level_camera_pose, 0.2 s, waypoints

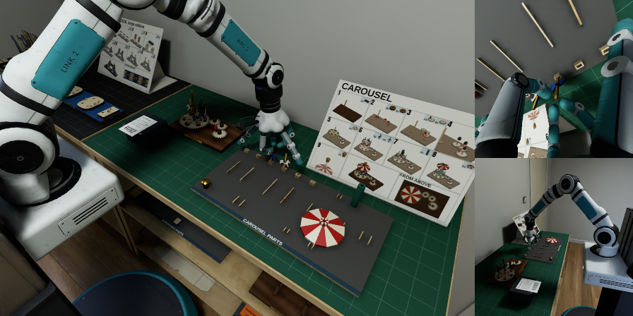R 125 567 713, 16 99 -4, 62 -7 78, 20, tips 0 -18 133, 113 -37 129, 11 14 133, -10 15 133, -112 -36 129. Base. Camera 644, 1 65 76, 100 -1 0
R531642428516599496562493578020t500500500i500500500m500500500r500500500l500500500 B500500500

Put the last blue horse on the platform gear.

R531647428516599496562493578020i499500501
